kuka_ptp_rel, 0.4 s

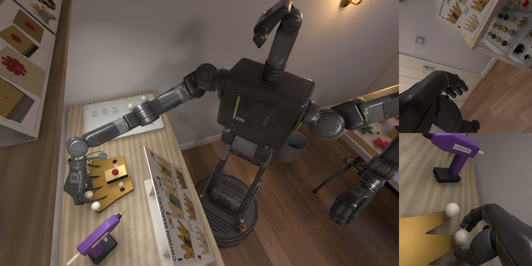R joints 39 42 -12 54 67 -67 -49, 552 -466 58, 0 0 -100, 88 48 0, 38, tips 15 20 125, 24 73 126, 6 73 125, -10 41 65, -22 39 60. L joints 39 138 -114 139 57 26 -30, 114 434 162, 35 27 -89, -77 63 -11, 60, tips 15 -9 124, 21 -84 125, 4 -84 125, -12 -85 122, -27 -84 111. Torso joints 375. Base. Camera 632 90 896, -58 -31 -75, -53 85 5

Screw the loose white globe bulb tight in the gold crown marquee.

R: PTP_REL {A1 0.11, A2 -0.07, A3 0.00, A4 -0.29, A5 -0.01, A6 0.04, A7 -0.20}
R: GRIP(28.0)
R: SET_thumb({thumb_x -0.2, thumb_y 5.4, thumb_z 0.0})
R: SET_index({index_x -0.5, index_y -6.7, index_z 0.0})
R: SET_middle({middle_x 0.0, middle_y -4.2, middle_z 0.1})
L: PTP_REL {A1 0.01, A2 -0.02, A3 0.04, A4 0.00, A5 0.03, A6 -0.05, A7 0.01}
